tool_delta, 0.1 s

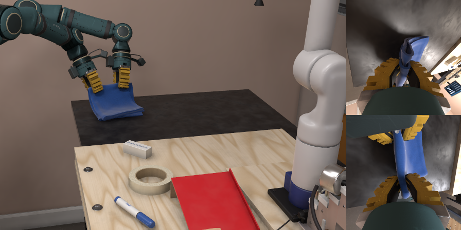R -257 571 1651, 45 86 -25, 44 -46 -77, 9. L -171 571 1697, 3 87 -50, 43 -46 -78, 9. Camera 629, 1 37 93, 100 -3 0

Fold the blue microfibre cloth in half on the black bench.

R499489504500500500499 L502489504500500500499
